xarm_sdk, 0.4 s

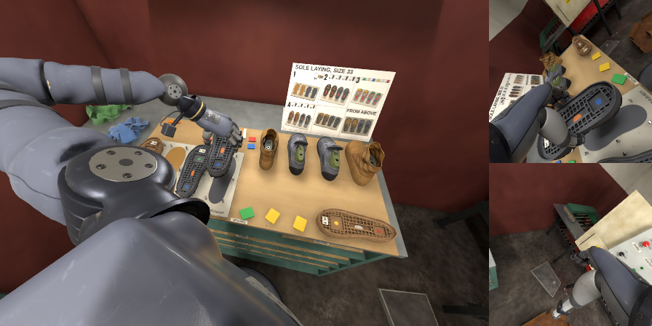R 422 -422 364, 0 0 -100, 91 -42 0, 96, tips 15 -12 123, 21 106 124, 4 106 125, -13 107 122, -28 104 102. L 332 381 200, 10 7 -99, -59 81 0, 72, tips 15 -4 125, 21 -90 126, 4 -93 126, -12 -89 121, -27 -85 110. Base. Head 45 53. Camera 102 52 643, 42 42 -80, 70 -71 0
right.set_servo_cartesian([421.7, -421.6, 364.0, 179.9, 0.0, 64.9])
right.set_gripper_position(850)
right.move_thumb(15.0, -12.0, 123.1)
right.move_index(21.1, 105.7, 124.2)
right.move_middle(4.0, 106.2, 125.3)
right.move_ring(-12.5, 106.7, 121.6)
right.move_little(-28.1, 104.4, 102.2)
left.set_servo_cartesian([331.6, 380.7, 199.7, 179.8, 7.0, -144.2])
left.set_gripper_position(638)
left.move_thumb(15.2, -4.5, 124.8)
left.move_index(21.0, -90.3, 125.6)
left.move_middle(3.9, -92.7, 125.7)
left.move_ring(-12.1, -89.5, 121.2)
left.move_little(-27.0, -84.9, 110.4)
base.move(0.0, 0.0, 0.0)
head.move(44.7, 53.4)

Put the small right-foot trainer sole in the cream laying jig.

right.set_servo_cartesian([422.5, -421.5, 363.8, 179.9, 0.1, 64.9])
right.move_thumb(14.9, -11.9, 123.1)
left.set_servo_cartesian([301.4, 380.1, 113.9, 179.4, 7.1, -147.7])
left.set_gripper_position(505)
left.move_thumb(17.1, -40.5, 119.7)
left.move_index(20.3, -67.7, 124.5)
left.move_middle(4.1, -79.9, 124.4)
left.move_ring(-12.0, -86.9, 121.3)
left.move_little(-27.6, -87.5, 109.5)
